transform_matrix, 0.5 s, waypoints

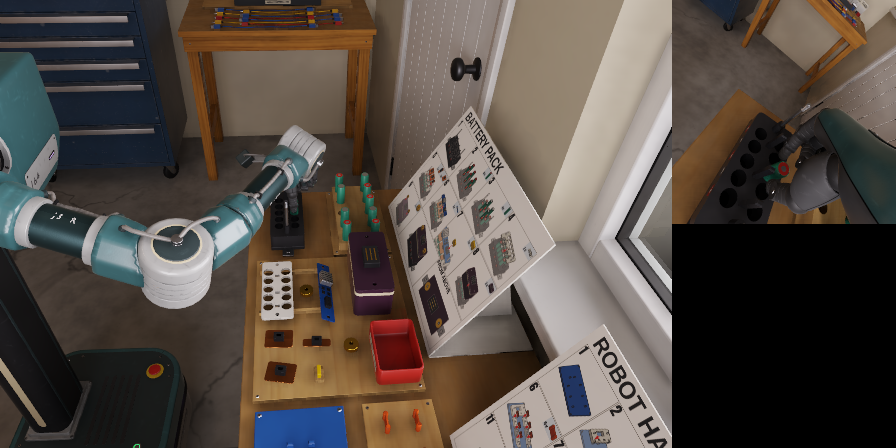R 537 133 63, -1 0 -100, -3 100 0, 14, tips 15 26 125, 15 67 126, 6 42 73, -10 40 66, -21 40 59. Camera 563 -749 758, 6 75 -65, 100 -6 2
matrix: -0.999 -0.033 -0.005 0.537 -0.033 0.999 0.000 0.133 0.005 0.000 -1.000 0.063; gripper: 0.014; thumb: 0.015 0.026 0.125; index: 0.015 0.067 0.126; middle: 0.006 0.042 0.073; ring: -0.010 0.040 0.066; little: -0.021 0.040 0.059

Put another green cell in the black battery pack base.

matrix: -0.999 -0.033 -0.005 0.542 -0.033 0.999 0.000 0.134 0.005 0.000 -1.000 0.091; index: 0.015 0.066 0.126; middle: 0.006 0.043 0.074; ring: -0.010 0.041 0.066; little: -0.021 0.039 0.060
